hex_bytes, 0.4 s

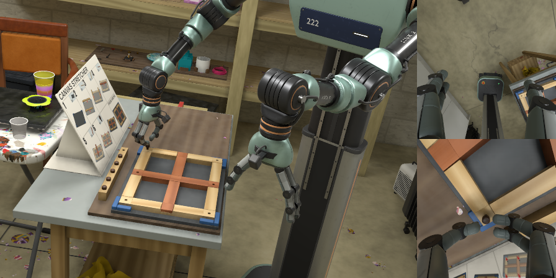R -106 821 1552, 0 100 0, -57 0 -82, 18, tips 0 -18 129, 12 17 131, -12 18 130. L 178 551 855, 0 100 0, -83 0 56, 126, tips 0 75 145, 12 -74 147, -12 -74 147. Base. Camera 891, 6 45 89, 99 -13 0

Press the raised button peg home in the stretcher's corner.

8038AA84E800800800DA9800800800800800800800800800800800800800800800000800800800800800800800800800800800800
